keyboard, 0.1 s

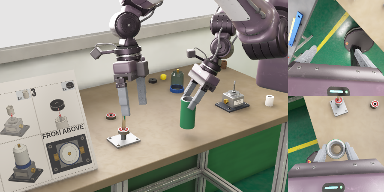R 160 640 1424, -49 85 -18, -35 0 94, 49. L -13 516 1122, 14 97 -21, 35 15 92, 110. Camera 762, 1 40 92, 100 -2 0

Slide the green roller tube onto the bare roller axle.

R> a16 r16 s3 x10
